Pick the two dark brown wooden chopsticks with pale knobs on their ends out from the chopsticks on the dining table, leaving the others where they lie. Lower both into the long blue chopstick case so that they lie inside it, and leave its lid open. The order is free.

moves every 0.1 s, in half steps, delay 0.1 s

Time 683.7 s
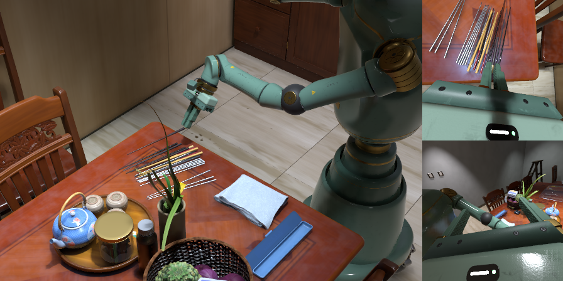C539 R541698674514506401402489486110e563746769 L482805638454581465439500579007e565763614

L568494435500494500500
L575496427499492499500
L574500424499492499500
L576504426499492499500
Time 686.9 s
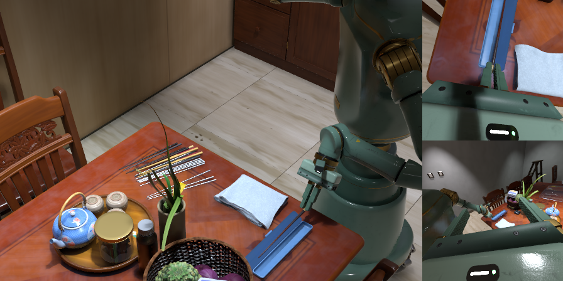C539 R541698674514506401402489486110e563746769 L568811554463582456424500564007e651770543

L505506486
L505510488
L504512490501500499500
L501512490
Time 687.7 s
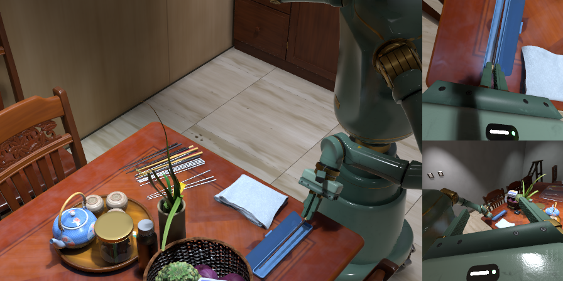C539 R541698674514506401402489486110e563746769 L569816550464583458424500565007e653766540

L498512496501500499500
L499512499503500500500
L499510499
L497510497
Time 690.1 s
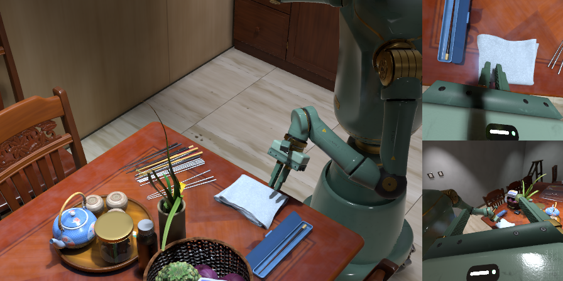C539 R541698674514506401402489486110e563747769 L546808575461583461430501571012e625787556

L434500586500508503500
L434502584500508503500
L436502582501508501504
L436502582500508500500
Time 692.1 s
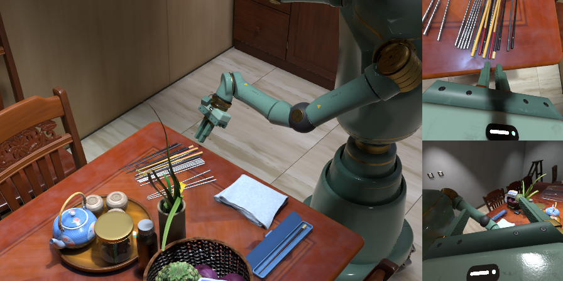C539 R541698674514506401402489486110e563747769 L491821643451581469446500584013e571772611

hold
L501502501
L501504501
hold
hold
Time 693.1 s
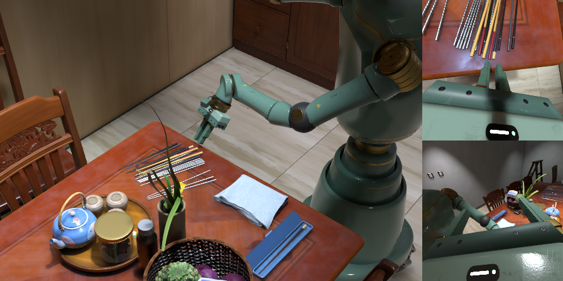C539 R541698674514506401402489486110e563747769 L491823642451581469446500584013e571772611

L493504493
L491504492500498500500
L490502493
L490500493
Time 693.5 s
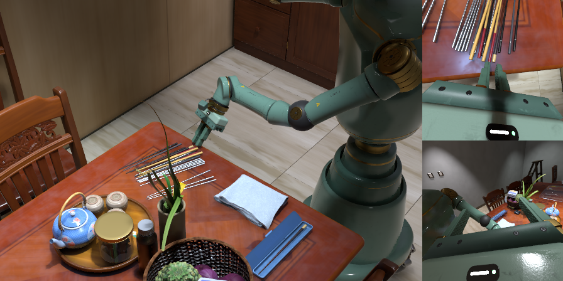C539 R541698674514506401402489486110e563747769 L489825641452582468445500584013e569770612

L490498493
L491498492
L490498493
L490500493
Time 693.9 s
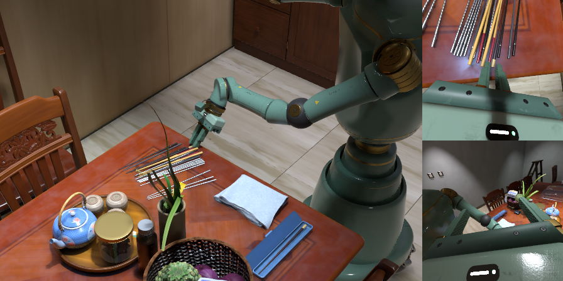C539 R541698674514506401402489486110e563747769 L486824640452582468445500584013e569769612

L491500492
L491502492
L494502495
hold
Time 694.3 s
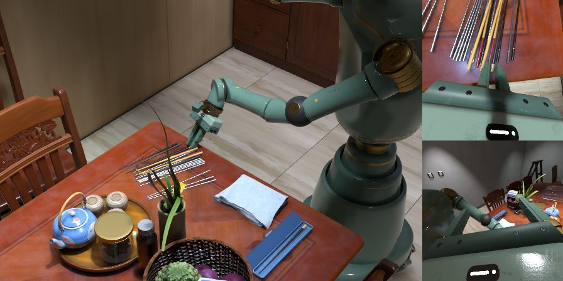C539 R541698674514506401402489486110e563747769 L484824638452582468445500584013e567767613

hold
L500502497500500500487
hold
L500502500
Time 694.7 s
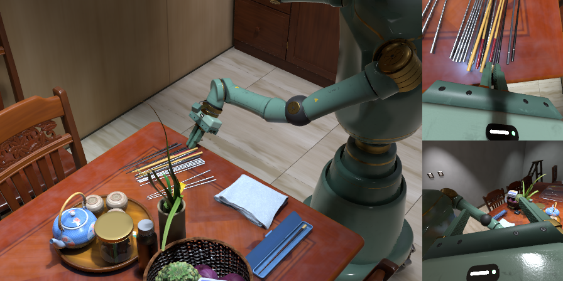C539 R541698674514506401402489486110e563747769 L484824638452582468445500584007e567767613

hold
L500498500
L501492501
L503486503
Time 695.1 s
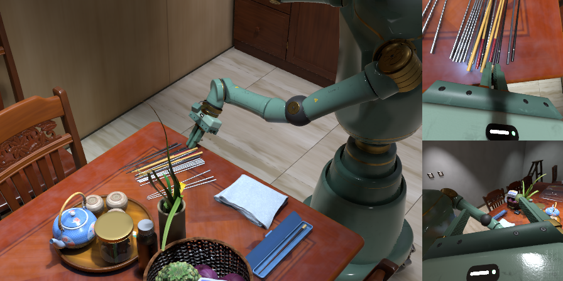C539 R540698674514506401402489486110e563747769 L484824638452582468445500584007e567768613

L504482501
L503482500
L503482500
L503484500
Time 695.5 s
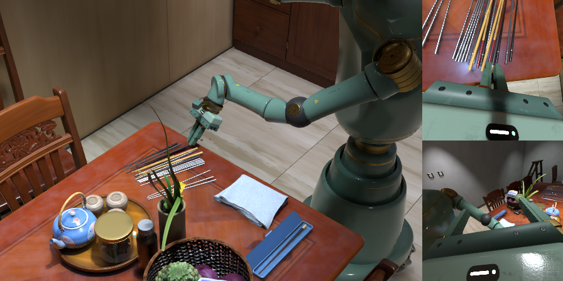C539 R541698674514506401402489486110e563747769 L484820638452582468445500584007e567768611

L503484503
L503484503
L503484503
L503486500
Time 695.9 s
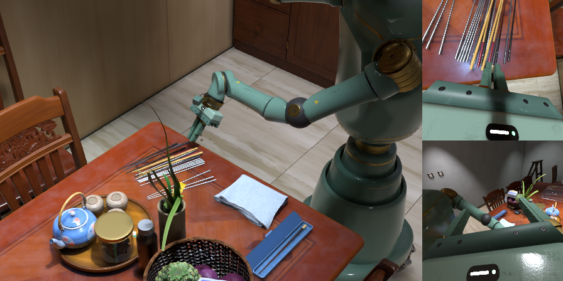C539 R541698674514506401402489486110e563747769 L485817639452582468445500584007e567768611

hold
hold
hold
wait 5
L514490488
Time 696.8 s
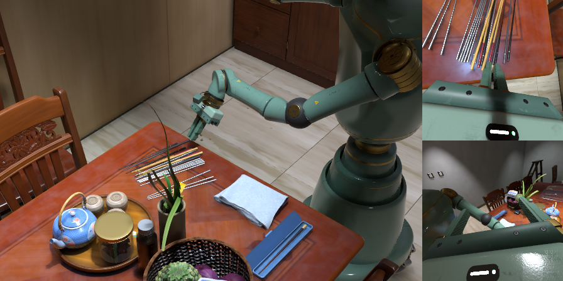C539 R541698674514506401402489486110e563747769 L485816639452582468445500584007e567768611

L527480473500498500500
L545472454500494500500
L560468441500494500500
L570472429500492500500
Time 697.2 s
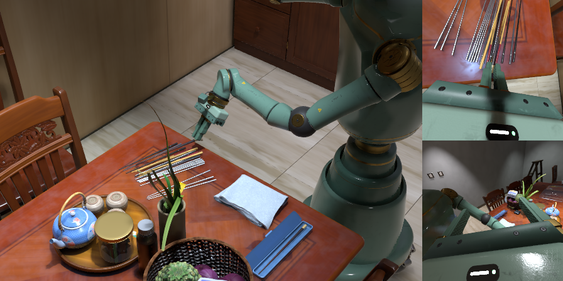C539 R541698674514506401402489486110e563747769 L491812633452582468444500583007e571773604

L574480422499490499500e554544441
L577490419499490499500
L579496420499490499500
L580500419500490497500
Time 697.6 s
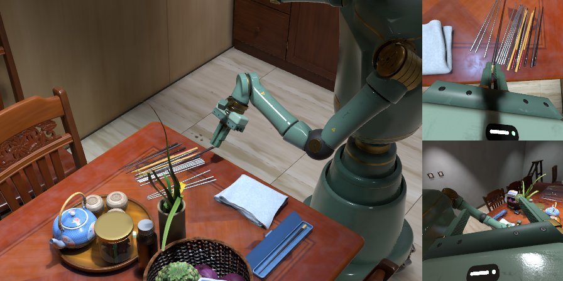C539 R541698674514506401402489486110e563746769 L509808615454582465439499579007e587786587

L576502420499492499500
L579504420499492499500
L579504420499490499500
L579504420499490499500
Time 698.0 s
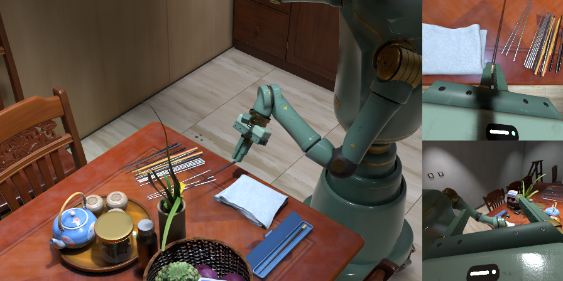C539 R541698674514506401402489486110e563746769 L523808601456582463435499576007e599790578

L580504419499490499500
L579504420500492497500
L579502420500492497500
L580502419500490500500
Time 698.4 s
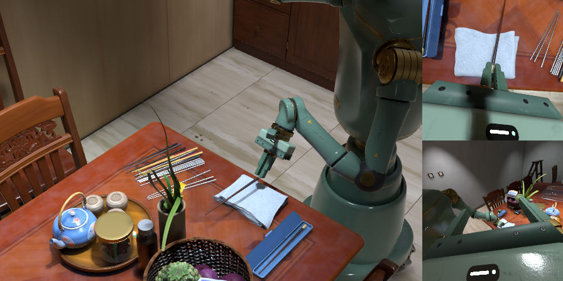C539 R541698674514506401402489486110e563746769 L540808584458582460431500572007e616790565

L580504421500490500500
L579504423499490499500
L573502426499492499500
L555500442500494500500
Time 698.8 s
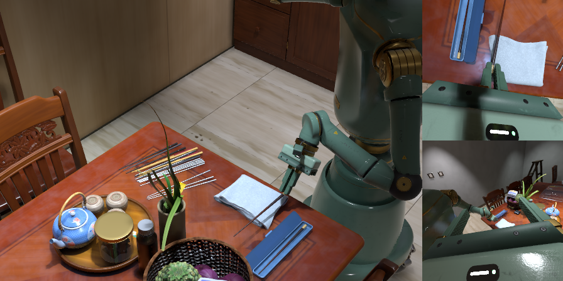C539 R541698674514506401402489486110e563746769 L557809567461582458426500568007e635780548

L538500462500496500500
L520500481
L507500493
L501500499
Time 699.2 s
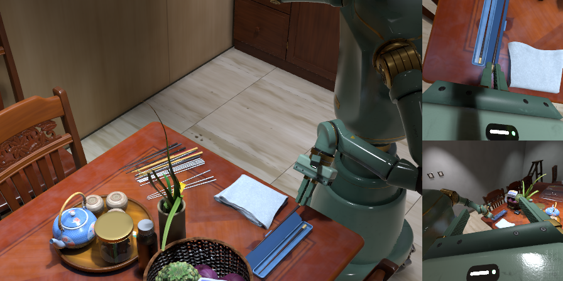C539 R541698674514506401402489486110e563746769 L566809558462582457425500566007e644767539

hold
hold
L504500496
L507502493
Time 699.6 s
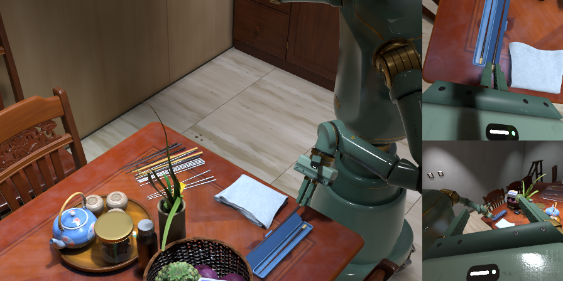C539 R541698674514506401402489486110e563746769 L566809558462582457424500565007e645767539

L508502488
L508502488
L509502490
L508502488
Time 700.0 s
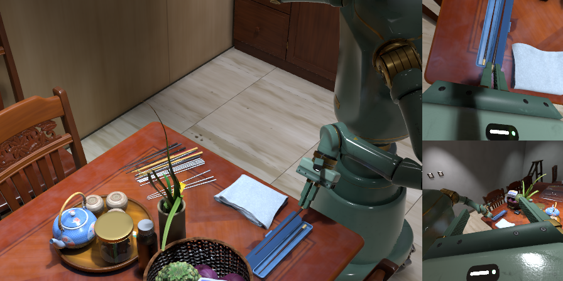C539 R541698674514506401402489486110e563746769 L567810556462582457424499566007e646764537

L508502488500500497500
L508502488
L509502490
L509502490
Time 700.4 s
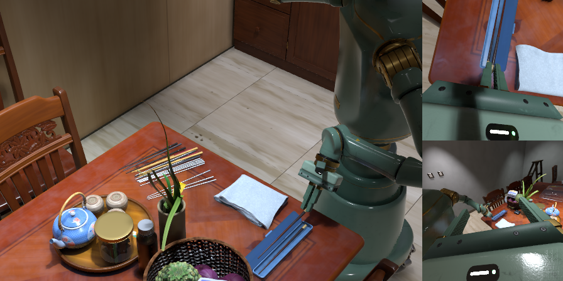C539 R541698674514506401402489486110e563746769 L569811553463582457424500566007e648760535

L509504487
L508506485
L506508487501498499500
L505512488
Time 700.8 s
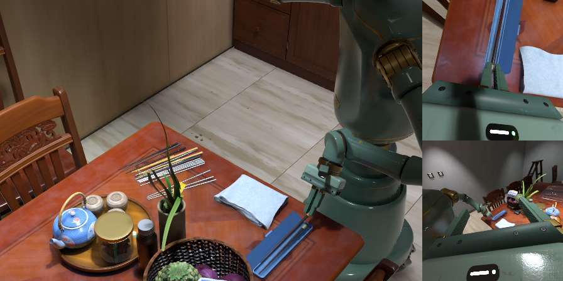C539 R541698674514506401402489486110e563746769 L570812551463582457424500566007e649756533

L502514491501500499500
L500514494503500500500
L500514497503500500500
L500512497501500499500
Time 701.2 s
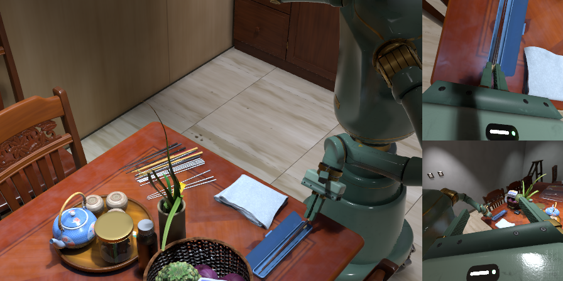C539 R541698674514506401402489486110e563746769 L571815549464584458424500565007e650755533

L497512497501500499500
L497512497501500499500
L499512499501500499500
L497512497
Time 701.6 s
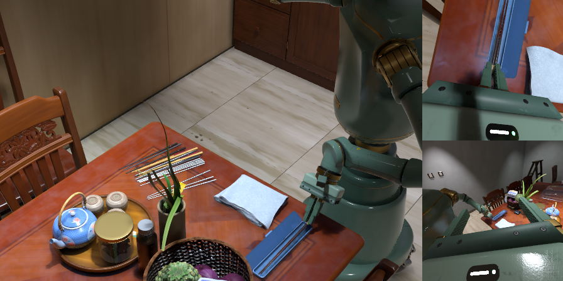C539 R541698674514506401402489486110e563746769 L570818548465584459424500565007e649756533

L498512496
L498510496500500500514
L499506499500500500505
hold
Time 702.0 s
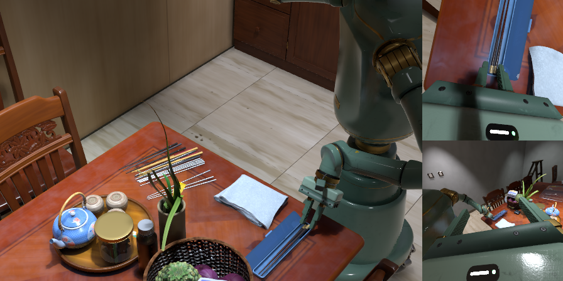C539 R541698674514506401402489486110e563746769 L570820547466584459424501565021e649757534

hold
hold
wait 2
L501484499
L500466500500500500504
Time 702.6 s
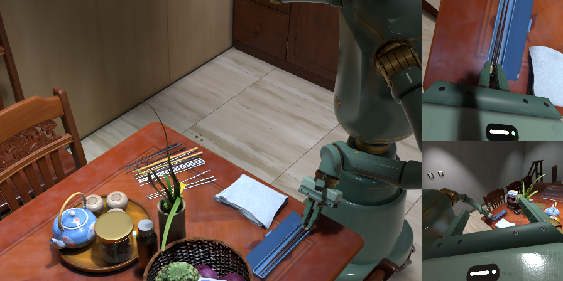C539 R541698674514506401402489486110e563746769 L570820548466585459424500565012e649757534

L496448504
L489432512500500500523
L477432531499500501500
L464438548497500503523
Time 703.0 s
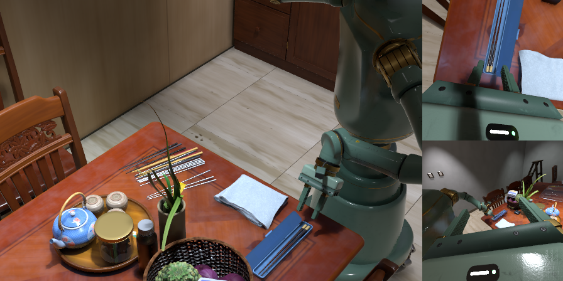C539 R541698674514506401402489486110e563746769 L568808550465584459424500565039e647752531

L457440559497500503500
L456442560499500501519
L454446559499502501500
L457450553497502503509e408532527
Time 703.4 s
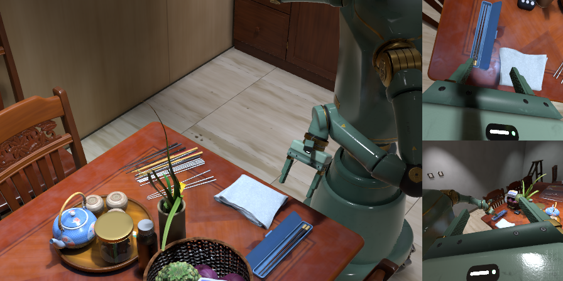C539 R541698674514506401402489486110e563746769 L560796562464583458424500565081e633763535

L466460540497502503500e420496508
L479470526497502503500e442474493
L492484512
hold
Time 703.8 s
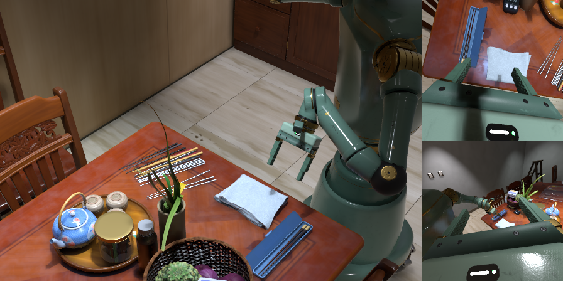C539 R541698674514506401402489486110e563746769 L553788569462582456425500566090e616764537

hold
hold
hold
hold
